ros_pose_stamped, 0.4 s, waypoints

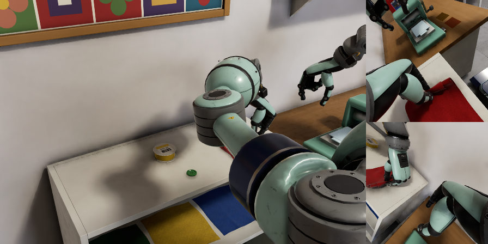R 529 -333 129, -1 0 -100, 96 29 -1, 28, tips 15 17 124, 15 76 126, 6 44 74, -10 41 66. L 571 -162 29, -1 26 -97, 3 97 26, 0, tips 15 -38 125, 16 -52 126, 6 -45 63, -10 -43 55. Camera -82 498 566, 75 -46 -48, -52 -85 0
right_pose: {position: {x: 0.5286, y: -0.3325, z: 0.1291}, orientation: {x: -0.598, y: -0.802, z: 0.003, w: 0.003}}
right_gripper: {position: 0.0280}
right_thumb: {thumb_x: 0.0147, thumb_y: 0.0171, thumb_z: 0.1242}
right_index: {index_x: 0.0147, index_y: 0.0764, index_z: 0.1255}
right_middle: {middle_x: 0.0062, middle_y: 0.0437, middle_z: 0.0741}
right_ring: {ring_x: -0.0099, ring_y: 0.0406, ring_z: 0.0656}
left_pose: {position: {x: 0.5709, y: -0.1621, z: 0.0289}, orientation: {x: -0.013, y: -0.991, z: -0.131, w: 0.004}}
left_gripper: {position: 0.0000}
left_thumb: {thumb_x: 0.0149, thumb_y: -0.0376, thumb_z: 0.1250}
left_index: {index_x: 0.0164, index_y: -0.0521, index_z: 0.1258}
left_middle: {middle_x: 0.0063, middle_y: -0.0449, middle_z: 0.0628}
left_ring: {ring_x: -0.0101, ring_y: -0.0430, ring_z: 0.0554}

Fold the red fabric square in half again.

right_pose: {position: {x: 0.5287, y: -0.3321, z: 0.1289}, orientation: {x: -0.598, y: -0.802, z: 0.003, w: 0.003}}
right_thumb: {thumb_x: 0.0148, thumb_y: 0.0171, thumb_z: 0.1242}
right_index: {index_x: 0.0146, index_y: 0.0762, index_z: 0.1255}
right_middle: {middle_x: 0.0061, middle_y: 0.0432, middle_z: 0.0742}
right_ring: {ring_x: -0.0099, ring_y: 0.0402, ring_z: 0.0653}
left_pose: {position: {x: 0.5723, y: -0.1620, z: 0.0286}, orientation: {x: -0.012, y: -0.991, z: -0.131, w: 0.003}}
left_thumb: {thumb_x: 0.0158, thumb_y: -0.0501, thumb_z: 0.1211}
left_index: {index_x: 0.0183, index_y: -0.0395, index_z: 0.1211}
left_middle: {middle_x: 0.0063, middle_y: -0.0447, middle_z: 0.0630}
left_ring: {ring_x: -0.0101, ring_y: -0.0428, ring_z: 0.0556}
